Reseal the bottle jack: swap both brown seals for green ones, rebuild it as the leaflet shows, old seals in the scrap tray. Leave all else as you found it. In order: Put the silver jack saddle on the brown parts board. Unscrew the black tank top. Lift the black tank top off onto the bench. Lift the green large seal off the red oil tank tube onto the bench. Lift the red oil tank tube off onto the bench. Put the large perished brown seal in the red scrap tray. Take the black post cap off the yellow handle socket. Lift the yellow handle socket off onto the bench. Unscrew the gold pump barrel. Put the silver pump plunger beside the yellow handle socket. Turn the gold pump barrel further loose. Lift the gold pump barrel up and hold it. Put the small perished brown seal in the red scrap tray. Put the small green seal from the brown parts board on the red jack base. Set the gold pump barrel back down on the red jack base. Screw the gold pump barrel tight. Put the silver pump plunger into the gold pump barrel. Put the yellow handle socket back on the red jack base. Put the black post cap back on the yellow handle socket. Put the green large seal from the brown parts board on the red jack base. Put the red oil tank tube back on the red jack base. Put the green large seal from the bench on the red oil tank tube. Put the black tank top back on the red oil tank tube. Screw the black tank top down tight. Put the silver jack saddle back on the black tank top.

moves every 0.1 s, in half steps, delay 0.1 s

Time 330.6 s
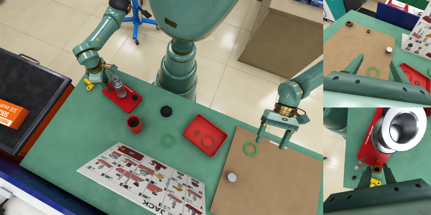C568 R437692358508600497503497400032e458642427 L605676281478561424404498527076e640575342

hold
hold
hold
hold
hold
R502500501500516500500
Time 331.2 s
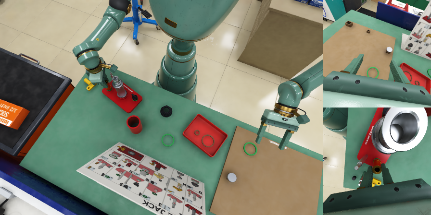C568 R437692358508600497503497400024e458642427 L605676281478561424404498527076e640575342

R502500501500532500500
R502500501503550499500
R500500500503564497500
R500500500503572497500
R500500500505572498500
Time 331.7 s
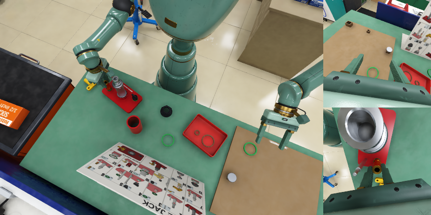C568 R437692357508600496464499407024e462642426 L605676281478561424404498527076e640575342

R500500500505572498500
R500502500505572498500
R500500500506572496500
R500500500506572496500e514494486
R500500500506572496500e502496494
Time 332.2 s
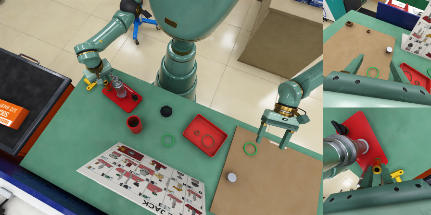C568 R436692357506600495414502448024e469642422 L605676281478561424404498527076e640575342

R500500500504570495500e494498500
R500500500505572493500e494498500
R500500500505572493500e496498498
R500500500502572494500e499498497
R500500500502572494500e500500500
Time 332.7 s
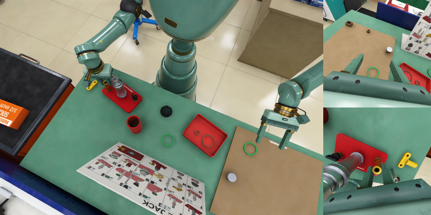C568 R436692357505600497401505511024e470642422 L605676281478561424404498527076e640575342

R500500500502572494500e498500499
R500500500502572494500e495502502
R500500500502570496500e499500502
R500500500503570497500e497500501
R500500500504572495500
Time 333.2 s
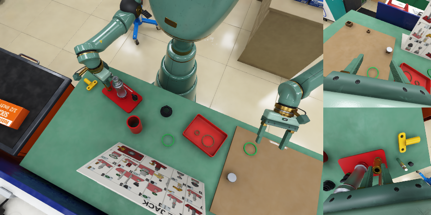C568 R435693357504600496428505569023e470642422 L605676281478561424404498527076e640575342

R500500500504572495500e500500500
R500500500503572497500e500500500
R500500500503572497500e498502504
R500500500503572499500e497502503
R500500500503572499500e498500504
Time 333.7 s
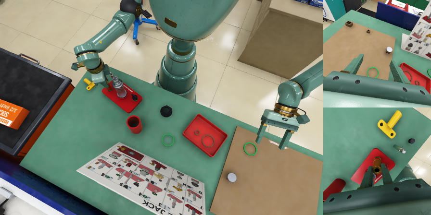C568 R435693358505600498485502599023e470642421 L605676281478561424404499527076e640575342

R498500499503572497500e502500501
R498500499503572497500e503500499
R498500499503572497500e500500500
R500500500505572498500e501498498
R500500500505572498500e499498497
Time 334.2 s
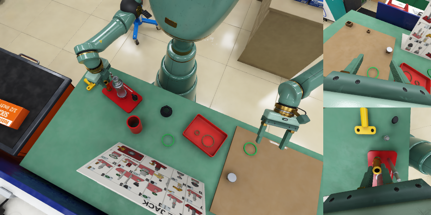C568 R435693358505600497548500588023e470642422 L605676281478561424404498527076e640575342

R500500500506570496500e496498498
R500500500506570496500e490498498
R500500500509572495500e493496495
R500500500507572494500e492496494
R500500500507572494500e496496494
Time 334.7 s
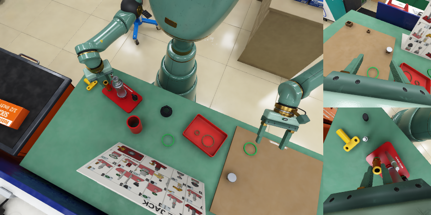C568 R436693359504600498591497541023e470642422 L605676281478561424404498527076e640575342

R500500500507572494500e493496495
R500500500506572492500e496496494
R500500500505572493500e493496495
R500500500505572493500e492498499
R500500500505572493500e494498500
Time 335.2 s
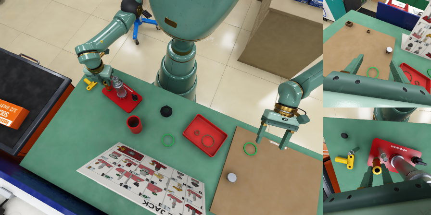C568 R437693359505600499597495477023e470642422 L605676281478561424404498527076e640575342

R500500500503572493500e499498497
R500500500503572493500e501498498
R500500500502570494500e498498499
R500500500502558494500
R500500500500542496500e499500502
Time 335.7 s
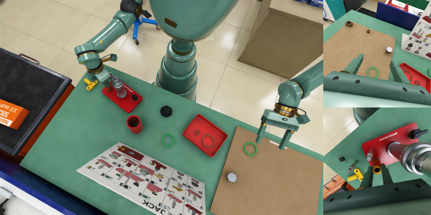C568 R437693358506600499564495423023e470642421 L605676281478561424404498527076e640575342

R500500500499522497500
hold
hold
R500500500499500497515
R500500500499500497510
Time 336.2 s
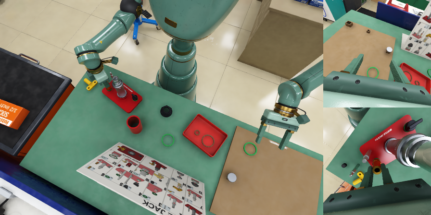C568 R437693358507600499552495415023e470641421 L605676281478561424404498527076e640575342

hold
hold
hold
hold
R499500502497478501500
R499498502496454500500
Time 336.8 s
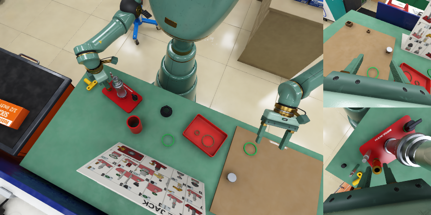C568 R437693358508600498552494415033e470641421 L605676281478561424404498527076e640575342

R500498500495426502500e472504516
R500500500495406502500
R499502502495398502500
R499500502493396501500e484502508
R500500500492394503500e494502504
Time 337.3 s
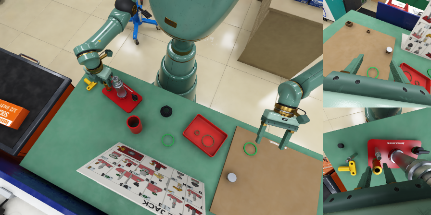C568 R437693359507600499594493467033e464642425 L605676281478561424404498527076e640575342

R502500501492394503500e499500502
R500500500494394504500e503498499
R500500500494394504500e502500496
R500500500493396501500e503500497
R500498500493394501500e500500500
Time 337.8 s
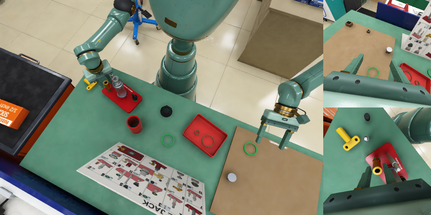C568 R436693359505600499581496558033e463642425 L605676281478561424404498527076e640575342

R500498500492394503500e497500501
R500498500494394504500e497500501
R499498502494394504500e502500501
R500500500492396503500e502500501
R500500500492396503500e504502502
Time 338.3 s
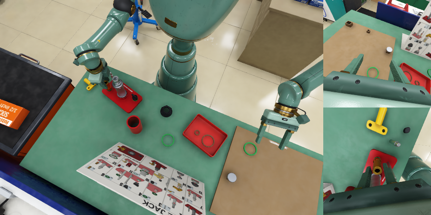C568 R435693358505600498499502600033e463642425 L605676281478561424404499527076e640575342

R501500503492394503500e499502502
R501498503494394504500e497500503
R499498502494394504500e497498501
R500500500493394501500e502500496
R500500500493396501500e501500498
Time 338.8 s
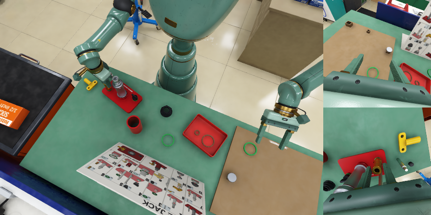C568 R435693357505600496418506556033e463642425 L605676281478561424404498527076e640575342

R500498500492394503500e501500498
R498498499492394503500e498500499
R500500500494394504500e501500498
R500500500494396504500e500500500
R502500501493394501500e500500500
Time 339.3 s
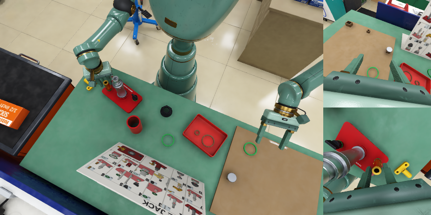C568 R436693357506600496407505465033e463642425 L605676281478561424404498527076e640575342

R499500502493394501500e497500501
R499498502494394504500e491500505
R499498502494398504500
R499500502495416502500
R499500502496438500500
